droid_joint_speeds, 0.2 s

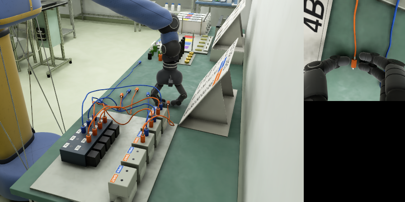R joints 88 15 -124 53 -59 18 -58, 984 -186 5, 1 0 -100, -98 -20 -1, 22, tips 0 -23 158, 15 22 160, -15 21 160. Torso joints 843. Camera 1176 -1233 622, -22 84 -49, 97 26 2

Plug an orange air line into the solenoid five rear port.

[0.00, 0.00, 0.00, 0.00, 0.00, 0.00, 0.00, 0.91, 0.000, 0.021, -0.001, 0.000, -0.024, 0.000, 0.000, -0.027, -0.001, 0.000]
